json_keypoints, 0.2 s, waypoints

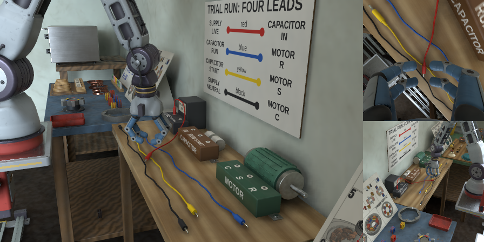R 672 -90 52, 6 10 -99, 82 -58 -1, 22, tips 19 -19 131, 18 19 131, -18 19 130, -18 -19 131. Base. Camera 446 -1009 404, 32 90 -29, 94 -34 0
{"arm": {"points": [664.7, -101.6, 170.9, 654.6, -77.4, 51.9, 689.2, -101.8, 51.5], "thumb": [18.6, -19.3, 130.6], "index": [18.4, 19.1, 130.5], "middle": [-18.4, 19.2, 130.4], "ring": [-18.4, -18.8, 130.5]}, "base": [0.0, 0.0, 0.000]}

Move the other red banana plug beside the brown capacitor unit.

{"arm": {"points": [661.4, -107.0, 147.3, 659.3, -75.1, 29.7, 692.5, -100.9, 29.6], "thumb": [18.5, -19.7, 130.8], "index": [18.4, 18.7, 130.6], "middle": [-18.4, 19.5, 130.2], "ring": [-18.4, -18.7, 130.6]}, "base": [0.0, -0.3, 0.000]}
